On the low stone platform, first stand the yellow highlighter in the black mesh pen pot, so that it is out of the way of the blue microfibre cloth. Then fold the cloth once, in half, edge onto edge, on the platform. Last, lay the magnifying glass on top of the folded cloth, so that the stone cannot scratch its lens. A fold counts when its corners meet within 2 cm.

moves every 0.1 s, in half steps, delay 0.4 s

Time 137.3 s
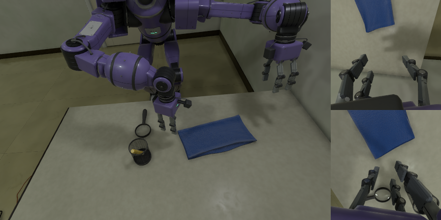C548 R489653365500600499454499411038e411574390 L600623390503598481478519596090e609587481

R457506540502536501503
R457508540502536501500
R455508539502534501500
R457510540502534501500e458494517
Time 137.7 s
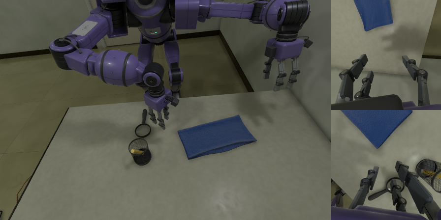C548 R479653374501600499431500428041e400573392 L601623391504598483478518596090e609587481

R457510538502536501503
R457512538502536501500
R457516538502536501500
R457520538500536500500
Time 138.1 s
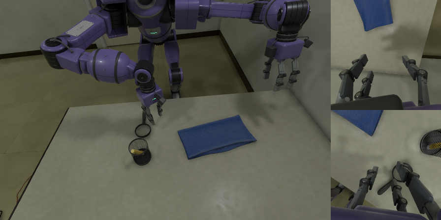C548 R469655382501600500414500449044e389574396 L601623391504598483478518596090e609587481

R460520537500536500503
R461522535502534501500
R465520531502530501500
R479512519500518500500
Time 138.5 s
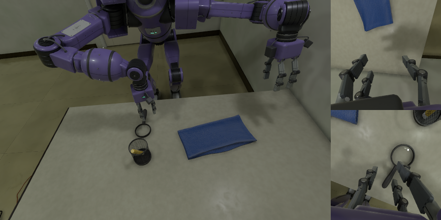C548 R460658391500600500403500474047e380574400 L601623391504598483478518596090e609587481

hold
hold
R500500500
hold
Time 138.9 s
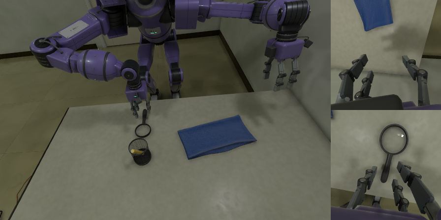C548 R452662398500600500400500498050e372576405 L601623391504598483478518596090e609587481

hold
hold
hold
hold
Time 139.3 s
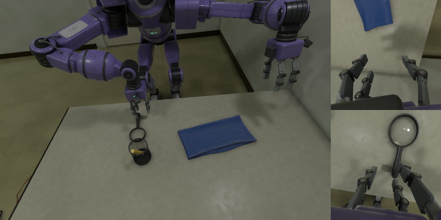C548 R451662398500600500400500499050e371576406 L601623391504598483478518596090e609587481

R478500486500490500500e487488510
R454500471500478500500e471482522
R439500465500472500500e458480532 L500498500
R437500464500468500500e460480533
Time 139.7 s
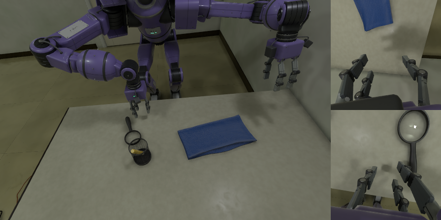C548 R451662398500600500400500499050e371576406 L601623391504598483478518596090e609587481

R439500465500470500500
R446500468500476500500
R467500481500486500500 L500500500
hold
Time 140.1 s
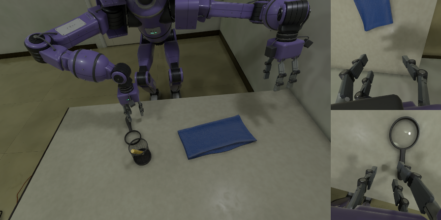C548 R442662392500600500402500482050e365573410 L601623391504598483478518596090e609587481

hold
hold
R497522501499496502500
R495544502500494500500
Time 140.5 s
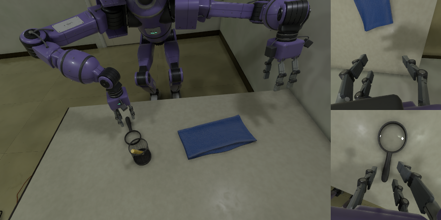C548 R432662387501600500405501467050e359570416 L601623391504598483478518596090e609587481

R497554503
R497548501500498500500
R500528500
hold
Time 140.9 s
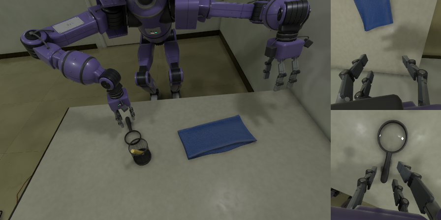C548 R432665387500600500406500466050e359571415 L601623391504598483478518596090e609587481

hold
hold
hold
R500500500500500500460
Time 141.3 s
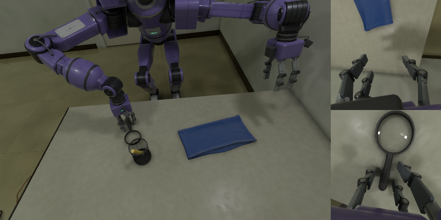C548 R432674387500600500407500464050e360576415 L601623391504598483478518596090e609587481

R500500500500500500460
R500500500500500500460
hold
hold
R500500500500500500460
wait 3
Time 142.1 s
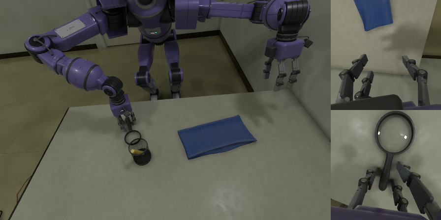C548 R432673387500600500407500465041e360576415 L601623391504598483478518596090e609587481

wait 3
R500472500e497476501
R504442500e494466504
R523430497500490500500e504472495
R547440496500480500500e522480479
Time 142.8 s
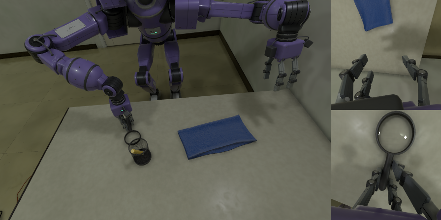C548 R432674387500600500407500464023e360576415 L601623391504598483478518596090e609587481

R571460491500472500500e546490459
R585480491500468500500
R589492490500464500500
R589492490498464499500
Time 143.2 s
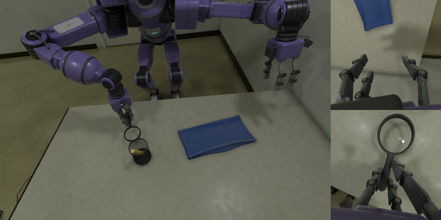C548 R435662387500600500408501460023e360571415 L601623391504598483478518596090e609587481

R588492488498464499500e575506456
R590494484498464499500e578504460
R589496481498464499500e583506464
R586498478499464497500e578508470
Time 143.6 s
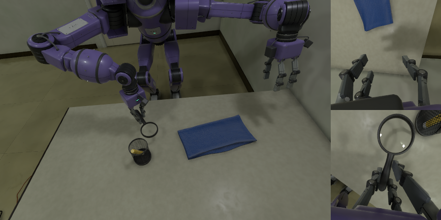C548 R453658385500600501421500438022e372572405 L601623391504598483478518596090e609587481

R585498475499466497500e578508475
R585500474498466499500e581508478
R586500472498464499500e581506483
R584502471499464497500
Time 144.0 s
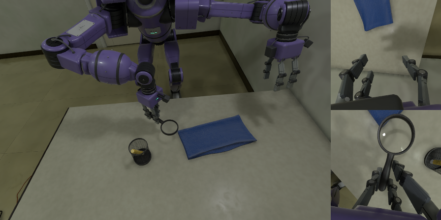C548 R472657382499600500441500419022e390573395 L601623391504598483478518596090e609587481

R583504468499464497500
R582504466498464499500
R582504466496464498500
R584504466497466497500
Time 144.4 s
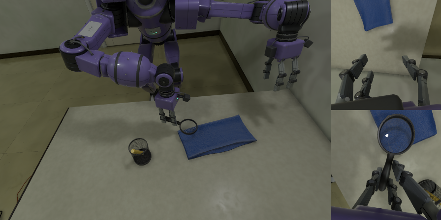C548 R491657376499600501465501406022e409575391 L601623391504598483478518596090e609587481

R585504465499466497500
R583504464498464499500
R578510466496466498500
R569520471496470498500
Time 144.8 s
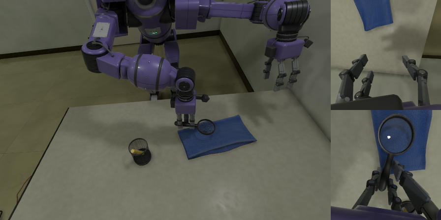C548 R509658369500600501492501400022e428578390 L601623391504598483478518596090e609587481

R544536480496482498500
R519548491496492498500
R502544494
R499534497 L500500500
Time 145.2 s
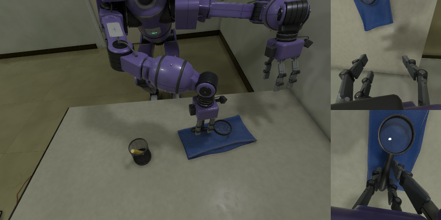C548 R527660362500600501518501402022e449581394 L601623391504598483478518596090e609587481

R498518499
hold
L500500500
hold
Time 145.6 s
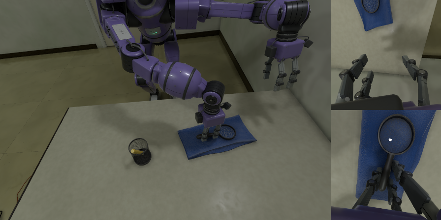C548 R531669360500600500524500403022e459587398 L601623391504598483478518596090e609587481

R500502500502500501522
hold
hold
hold
hold
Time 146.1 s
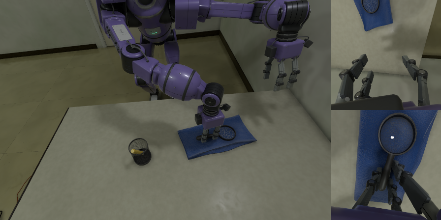C548 R531671360500600500524500403022e459588399 L601623391504598483478518596090e609587481

hold
R500494500
R500468500
R497436501500500500508
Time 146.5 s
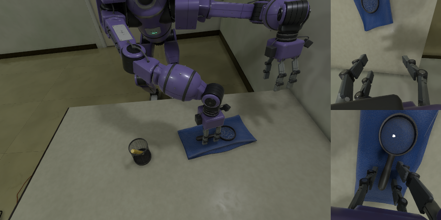C548 R531671360500600501524500403045e459589399 L601623391504598483478518596090e609587481

R483414510
R463408519500500500521
R446412529
R437420536502500501535
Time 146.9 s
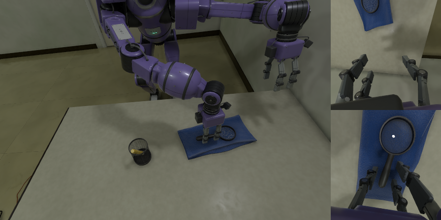C548 R531666360500600500524500403045e459587398 L601623391504598483478518596090e609587481

R432424541e416446483
R433424539502500501521e417446490
R436430538e425454496
R445440531e444462500
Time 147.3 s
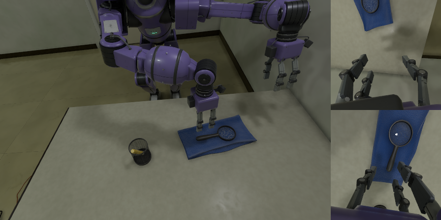C548 R523647365501600499524499403060e445575392 L601623391504598483478518596090e609587481

R468466519
R491490507
R499500502
R500500500
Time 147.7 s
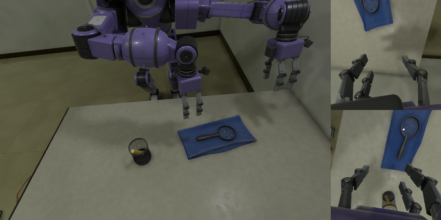C548 R509631373501600499524498403090e427564390 L601623391504598483478518596090e609587481

hold
hold
hold
hold
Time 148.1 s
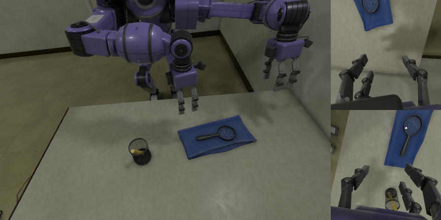C548 R506628375500600500524500403090e423561390 L601623391504598483478518596090e609587481

hold
hold
hold
hold
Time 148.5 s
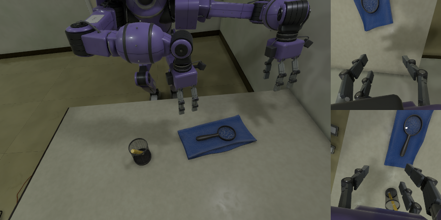C548 R506628375500600500524500403090e423561390 L601623391504598483478518596090e609587481

hold
hold
hold
hold
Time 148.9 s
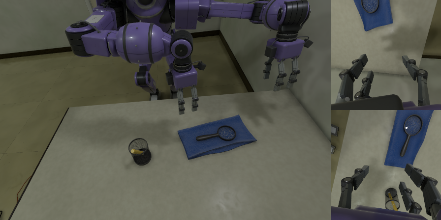C548 R506628375500600500524500403090e423561390 L601623391504598483478518596090e609587481

done
